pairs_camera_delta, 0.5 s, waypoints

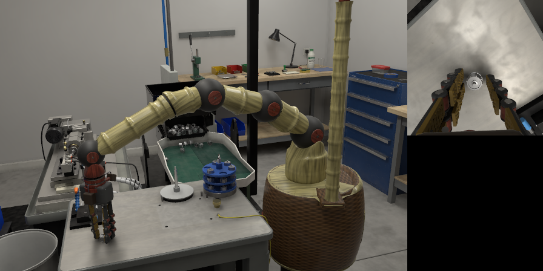R -328 318 1222, 4 95 31, -93 -7 35, 38. Base. Camera 690, -4 -95 -31

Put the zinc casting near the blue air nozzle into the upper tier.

position x=+0 y=+1 z=+0 rotation rx=+0.1 ry=+0.0 rz=-0.1 grip=-37 | base forward=+0 left=+0 turn_left=+0.0
